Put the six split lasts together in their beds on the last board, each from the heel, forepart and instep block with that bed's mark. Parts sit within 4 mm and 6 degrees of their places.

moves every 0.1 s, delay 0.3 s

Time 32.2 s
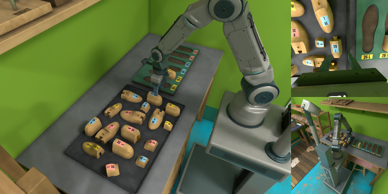C545 R518687438498600498547503588055e562554405

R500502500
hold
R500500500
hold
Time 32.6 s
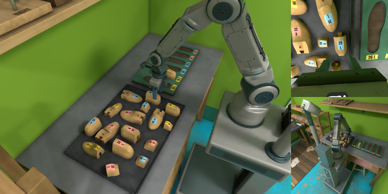C545 R517689436498600498547503588055e560554403

R499499500
R494497505500499500500
R489495509
R487498511500499500500
R490501510
R494504506500499500500
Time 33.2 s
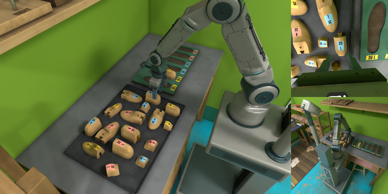C545 R517688436498600498547503588055e560555404

R498504502
R500503500
hold
hold
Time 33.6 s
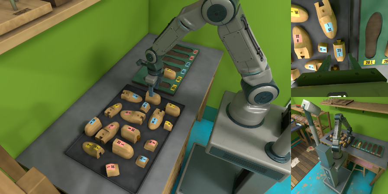C545 R512688440498600498546503589055e558557405

hold
R499508501
R498517502
R499526501
R500528500
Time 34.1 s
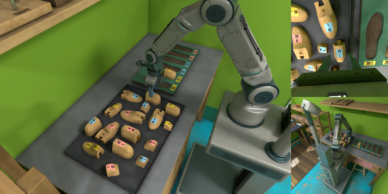C545 R512689440498600498545503589055e557557406

R501523500
R500516500
R500509500
R500505500
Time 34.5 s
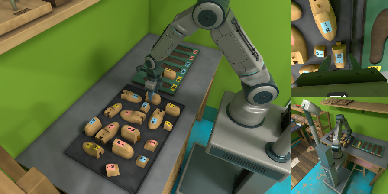C545 R512699441498600498545503589055e551562408

hold
R500501500
hold
hold
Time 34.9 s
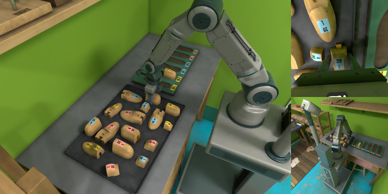C545 R512703441498600498545503589055e549565410

R500500500500500500492
hold
hold
hold
hold
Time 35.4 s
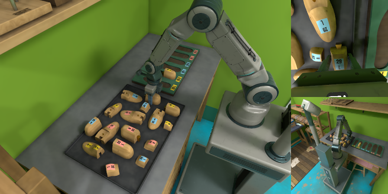C545 R512704441498600498545503589055e549565410

R500500500500500500496
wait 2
R501491501
R503481504
R506468510
R510460518
R517461531
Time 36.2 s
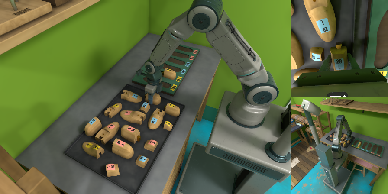C545 R512703441498600498545503589050e549564410

R523468544
R526478552e515494519
R527485554
R527490554
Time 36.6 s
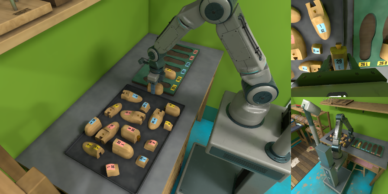C545 R516688448498600498545503589050e559556410

R528493555
R529496556500499500500
R529500555
R528507554
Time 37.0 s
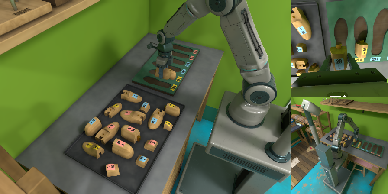C545 R527681470498600498545503589050e565555420

R526515550
R522523541
R516528529
R508525516
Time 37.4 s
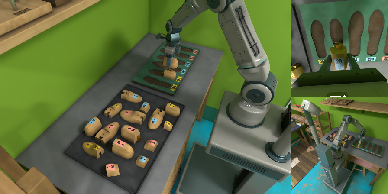C545 R539681493498600497545504589050e567559433

R503519506e493512509
R501512502
R500509500
hold
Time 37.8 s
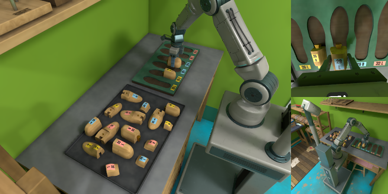C545 R547692506498600497545504589050e566567446

R500501500
hold
hold
R500500500
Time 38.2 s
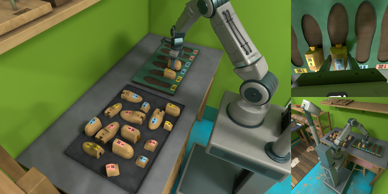C545 R547696507498600497545503589050e564569447

R500501500
R500503500501500500500
R500503501
R500503501
R500504501
R500505500
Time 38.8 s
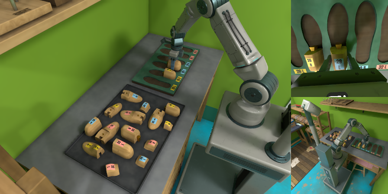C545 R547696507498600498545503589050e564569447

R500505500
R500505500
R500505499
R500505499
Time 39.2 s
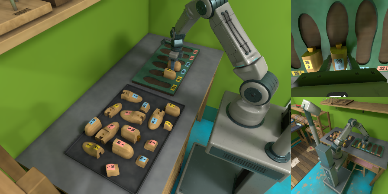C545 R547698507498600498545502589050e564570448

hold
R500499500
hold
hold
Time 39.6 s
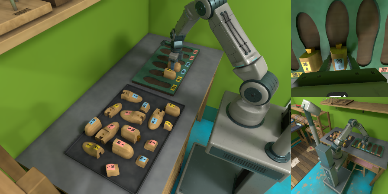C545 R547700507498600499545502589050e563571449

hold
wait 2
R500500499500500500515
R500500500501500500511
R500500500
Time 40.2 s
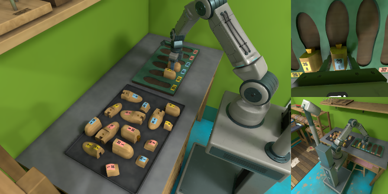C545 R547700507498600498545502589050e563571449

hold
hold
hold
R500492500499500500500
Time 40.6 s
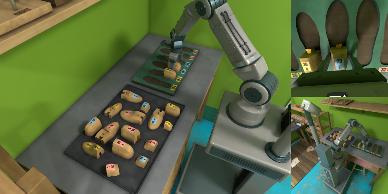C545 R547700507498600499545502589061e563571448

R500482500
R500467499
R498458495500499500500
R496460485500496500500
R493470473500493499500
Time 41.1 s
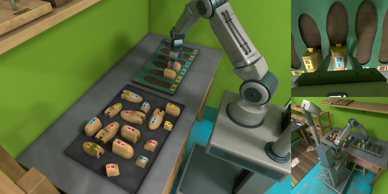C545 R547696507498600498545502589061e564569447

R487484458500489499500
R483495446500485500500
R482501441499483500500
R482501440499483500500
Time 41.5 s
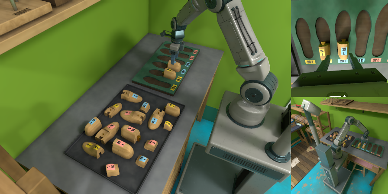C545 R545681501498600499540502592061e569560438

R482502441499483500500
R482503441500483500500
R482503441500483500500e500492473
R481502439500483500500e500493473
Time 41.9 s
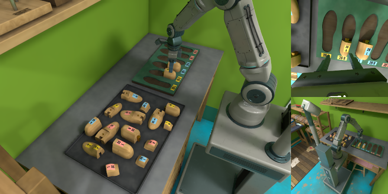C545 R538680478498600498518502598061e571553425

R481502438499483500500e500495475
R481503438499483500500e500497477
R481504439499483500500
R480503439500483500500
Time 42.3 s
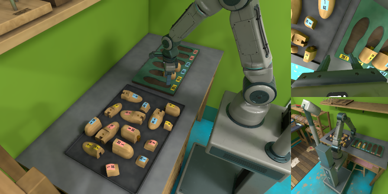C545 R530681453499600498493502600061e572549414

R482503439500483500500
R483503438500483500500
R483502438499483500500
R481501438499483500500
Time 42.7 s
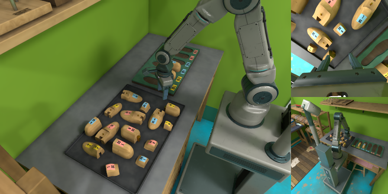C545 R522683428500600497469502595061e571548405

R482502440499483500500
R482503441500483500500
R481502440500483500500
R481501439500483500500
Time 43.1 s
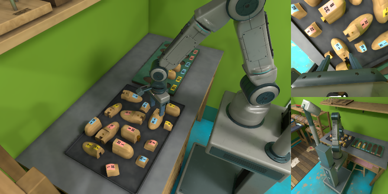C545 R514683402501600497446503584061e569549396

R481503439499484500500e486513474
R482507441499484500500
R485515449500486500500
R489520461500489500500
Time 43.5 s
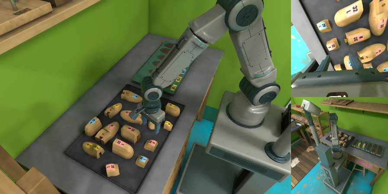C545 R506684377502600498427503569061e563553386

R494521477499494500500
R497517489499497501500
R499512496
R500508498
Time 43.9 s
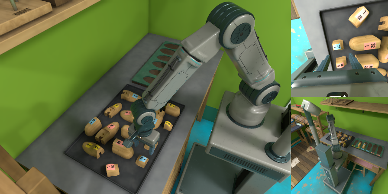C545 R500690356503600498415503553061e556561376

R501505500500500500500
hold
hold
hold
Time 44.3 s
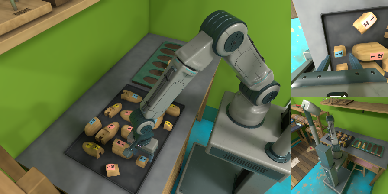C545 R499695353502600498414503550061e552564374

R498506500500500500492
R497513499500499500500
R497516500
R499514500
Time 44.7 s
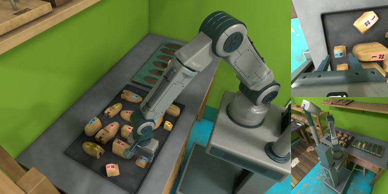C545 R499696353502600498414503550061e552564374

R500510501
R500507500
hold
hold
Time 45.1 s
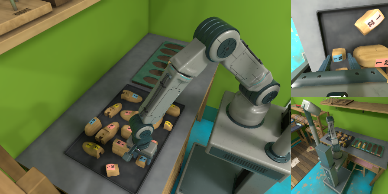C545 R498702353502600498413503549053e549568373

hold
R500500500500500500488
hold
hold
hold
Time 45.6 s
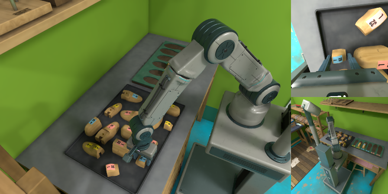C545 R498703353502600498413503549053e548569373

hold
R500500500500500500497
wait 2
R500489501500501500500
R499477503500502500500
R498465509500507500500
R496460516500512499500
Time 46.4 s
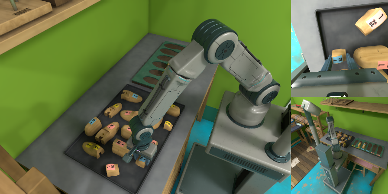C545 R498703353502600498413503549043e548569373

R494463524500520499500
R492473531500526500500
R491485534500529500500
R491493535500530500500
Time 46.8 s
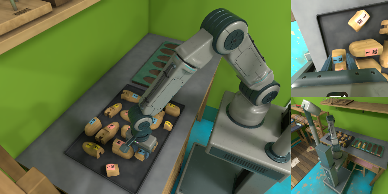C545 R497691356502600498418503557043e554562376

R490498537500531500500
R490501538500531500500
R491503537500531500500e493504503
R491504536501531500500
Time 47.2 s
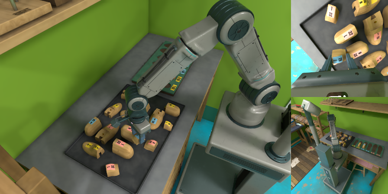C545 R494683369501600497447503585043e557559381

R492504535501531500500
R492504536500531500500
R492503537500531500500
R491503536500530500500
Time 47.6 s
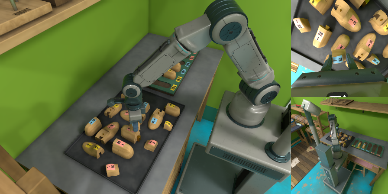C545 R490684384500600497490503599043e555560383

R491503536500530500500
R491503537500531500500
R491503537500531500500
R492504536500531500500
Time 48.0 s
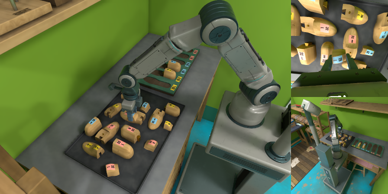C545 R486685399499600497535503594043e551563386

R492505536500531501500
R492504536501531501500
R491503535500531500500
R490503535500531500500e485517507
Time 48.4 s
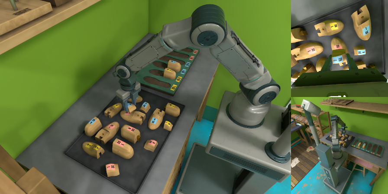C545 R482687414498600498572503569043e546567389

R490503536500530500500e485518507
R491503536500530500500
R492502532500527501500
R493502527501522501500
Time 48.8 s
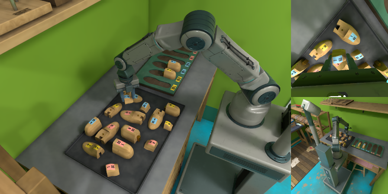C545 R478688429497600499595503530043e540573393

R495502520501516500500
R497503513500512500500
R498503509500508500500
R498503506500505500500
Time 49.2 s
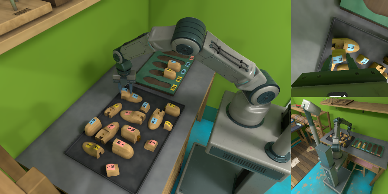C545 R474689442497600501600504492043e535579397

R499504504500503500500
R499505503500502500500
R500503501
R500502500
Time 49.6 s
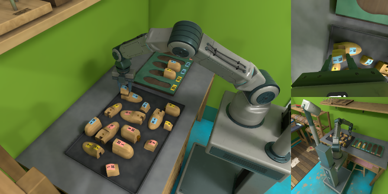C545 R473691447497600501598503478043e533582399

hold
R500500500
hold
hold
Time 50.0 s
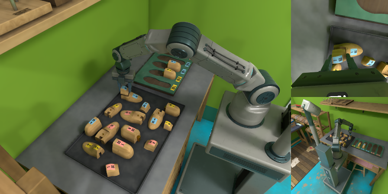C545 R473692447497600501597503477043e532583399

R500500500499501500500
R500501502499502500500
R501502503498503500500
R502502503
R502503502499502500500
R502503501
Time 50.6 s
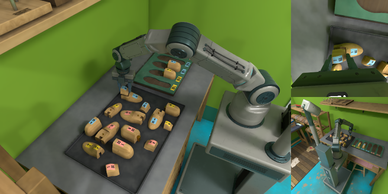C545 R473693448497600500597503475043e532584400

R501504500
R501504500
R501505500
R500505499
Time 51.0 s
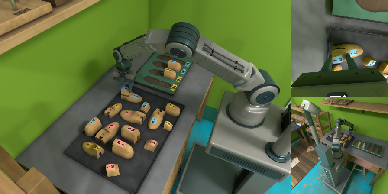C545 R473694448497600499596503472043e532584401

R500504499
R500500500
hold
hold
